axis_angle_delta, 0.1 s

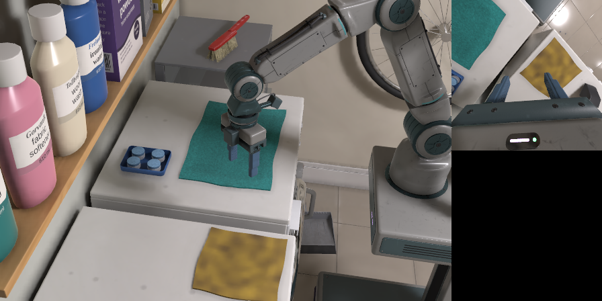R 508 189 207, -4 1 -100, -73 69 4, 66. Camera 392 1232 1080, 12 -77 -62, -99 -17 2

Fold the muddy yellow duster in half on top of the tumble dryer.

position: 1.9 4.5 -2.6; rotation: 0.04 -0.02 1.00 12.0
